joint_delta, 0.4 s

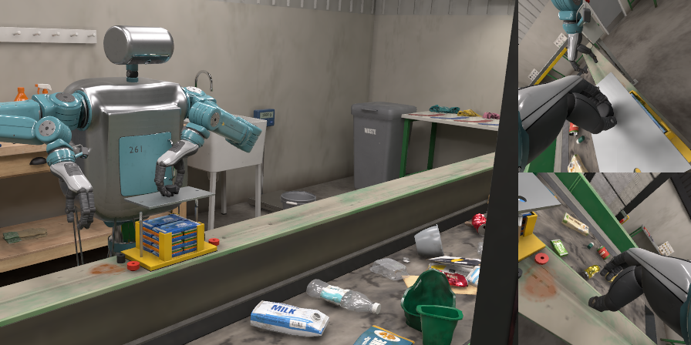R joints 71 90 -68 126 -119 62 -139, 432 -406 152, 1 -9 -100, 100 0 1, 49, tips 15 15 125, 22 79 125, 4 79 125. L joints 80 0 -65 81 80 -75 -16, 433 -134 179, 0 0 -100, 0 100 0, 19, tips 16 -30 124, 22 -65 125, 4 -63 125. Torso joints 355. Base. Camera 1644 -1040 593, -68 70 -23, 71 70 3

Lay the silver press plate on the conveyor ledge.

R500501500501500500500501t500500500i500499500m500500500 L484616513666446486669485t502486496i499511497m500503499 B500500500
